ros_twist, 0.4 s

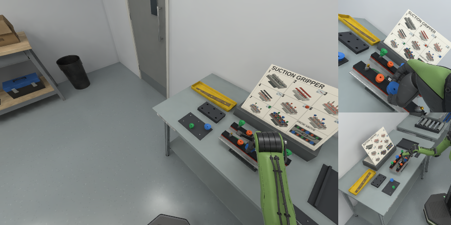R 496 -307 1008, 0 0 -100, 82 -57 0, 26, tips 15 25 124, 23 66 125, 7 67 125, -11 43 56. Base. Camera 127 13 1598, 66 11 -74, 17 -99 0

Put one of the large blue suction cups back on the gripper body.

twist: {linear: {x: -0.065, y: -0.119, z: 0.024}, angular: {x: 0.00, y: 0.00, z: -0.67}}
gripper: {position: 0.011}
thumb: {thumb_x: 0.000, thumb_y: 0.000, thumb_z: 0.000}
index: {index_x: 0.000, index_y: 0.000, index_z: 0.000}
middle: {middle_x: 0.000, middle_y: 0.000, middle_z: 0.000}
ring: {ring_x: 0.000, ring_y: 0.000, ring_z: 0.000}
cmd_vel: {linear: {x: 0.000, y: 0.000}, angular: {z: 0.000}}
